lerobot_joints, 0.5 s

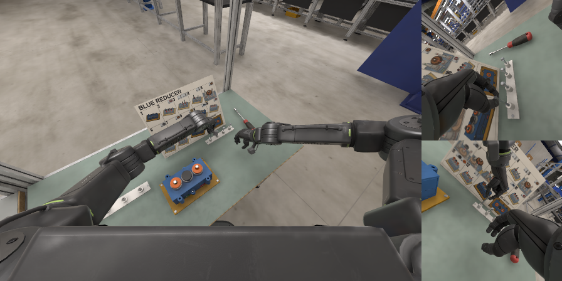R joints 82 50 -117 110 38 -32 54, 486 -145 980, 0 0 -100, 81 59 0, 22, tips 13 22 105, 20 57 105, 5 57 105, -8 34 56, -18 33 50. L joints 47 15 -65 75 28 -56 33, 587 0 952, 1 0 -100, -91 41 -1, 0, tips 11 -31 104, 19 -47 106, 5 -38 54, -8 -34 49, -18 -34 44. Torso joints 892. Base. Head 0 56. Camera 126 -1 1550, 56 0 -83, 0 -100 0
{"right_j1.pos": 81.6, "right_j2.pos": 49.9, "right_j3.pos": -116.8, "right_j4.pos": 109.6, "right_j5.pos": 38.1, "right_j6.pos": -32.3, "right_j7.pos": 53.9, "right_grip.pos": 27, "right_thumb_x.pos": 13.0, "right_thumb_y.pos": 22.4, "right_thumb_z.pos": 104.8, "right_index_x.pos": 20.0, "right_index_y.pos": 56.5, "right_index_z.pos": 105.2, "right_middle_x.pos": 5.1, "right_middle_y.pos": 56.9, "right_middle_z.pos": 105.0, "right_ring_x.pos": -8.2, "right_ring_y.pos": 34.0, "right_ring_z.pos": 55.8, "right_little_x.pos": -17.6, "right_little_y.pos": 32.7, "right_little_z.pos": 50.1, "left_j1.pos": 47.1, "left_j2.pos": 15.3, "left_j3.pos": -64.9, "left_j4.pos": 75.5, "left_j5.pos": 28.0, "left_j6.pos": -56.1, "left_j7.pos": 33.1, "left_grip.pos": 0, "left_thumb_x.pos": 10.9, "left_thumb_y.pos": -31.4, "left_thumb_z.pos": 103.9, "left_index_x.pos": 18.7, "left_index_y.pos": -46.8, "left_index_z.pos": 105.8, "left_middle_x.pos": 5.0, "left_middle_y.pos": -37.6, "left_middle_z.pos": 54.0, "left_ring_x.pos": -8.3, "left_ring_y.pos": -34.2, "left_ring_z.pos": 48.5, "left_little_x.pos": -18.0, "left_little_y.pos": -33.8, "left_little_z.pos": 44.3, "t1.pos": 892.0, "forward.pos": 0.0, "left.pos": 0.0, "turn_left.pos": 0.0, "pan.pos": 0.0, "tilt.pos": 55.9}

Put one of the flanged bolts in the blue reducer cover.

{"right_j1.pos": 81.6, "right_j2.pos": 49.9, "right_j3.pos": -116.8, "right_j4.pos": 109.5, "right_j5.pos": 38.1, "right_j6.pos": -32.3, "right_j7.pos": 53.9, "right_grip.pos": 26, "right_thumb_x.pos": 12.9, "right_thumb_y.pos": 22.4, "right_thumb_z.pos": 104.8, "right_index_x.pos": 20.0, "right_index_y.pos": 55.9, "right_index_z.pos": 105.4, "right_middle_x.pos": 5.0, "right_middle_y.pos": 57.0, "right_middle_z.pos": 105.0, "right_ring_x.pos": -9.0, "right_ring_y.pos": 34.0, "right_ring_z.pos": 55.5, "right_little_x.pos": -18.3, "right_little_y.pos": 32.7, "right_little_z.pos": 50.1, "left_j1.pos": 47.9, "left_j2.pos": 15.9, "left_j3.pos": -64.4, "left_j4.pos": 77.8, "left_j5.pos": 28.8, "left_j6.pos": -58.5, "left_j7.pos": 33.1, "left_grip.pos": 0, "left_thumb_x.pos": 18.4, "left_thumb_y.pos": -45.5, "left_thumb_z.pos": 98.5, "left_index_x.pos": 16.6, "left_index_y.pos": -30.6, "left_index_z.pos": 98.2, "left_middle_x.pos": 5.0, "left_middle_y.pos": -38.0, "left_middle_z.pos": 52.8, "left_ring_x.pos": -8.7, "left_ring_y.pos": -35.0, "left_ring_z.pos": 47.5, "left_little_x.pos": -18.0, "left_little_y.pos": -34.8, "left_little_z.pos": 43.4, "t1.pos": 892.0, "forward.pos": 0.0, "left.pos": -0.1, "turn_left.pos": 0.0, "pan.pos": -0.1, "tilt.pos": 55.9}
